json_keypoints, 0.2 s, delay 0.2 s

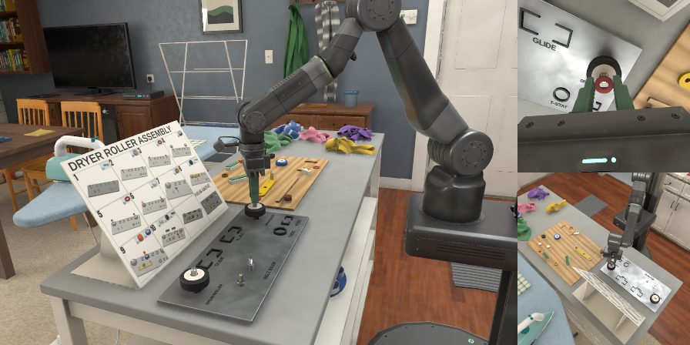R 563 200 80, 0 0 -100, 49 -87 0, 26. Base. Camera 181 1100 484, 36 -88 -33, -93 -36 -4
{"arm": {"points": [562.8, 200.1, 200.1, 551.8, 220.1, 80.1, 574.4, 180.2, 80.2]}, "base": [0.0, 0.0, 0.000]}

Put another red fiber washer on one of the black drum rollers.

{"arm": {"points": [565.0, 200.1, 197.3, 560.4, 208.8, 77.2, 570.3, 191.4, 77.3]}, "base": [0.0, 0.1, 0.000]}
